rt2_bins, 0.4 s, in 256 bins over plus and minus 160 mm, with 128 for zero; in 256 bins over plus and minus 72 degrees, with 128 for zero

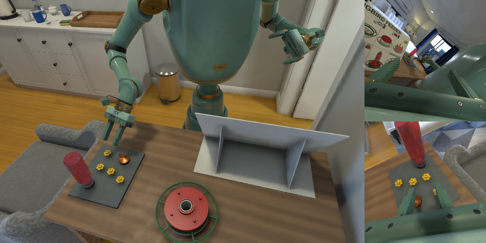R 311 -495 103, 52 -55 -65, -72 -69 0, 44. L 205 221 306, 30 -95 8, -80 -20 57, 110. Base. Camera 925 -321 715, -71 13 -69, 23 97 -6

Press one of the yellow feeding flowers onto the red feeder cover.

0 112 117 107 128 128 124 154 128 128 128 128 128 128 0 128 128 128
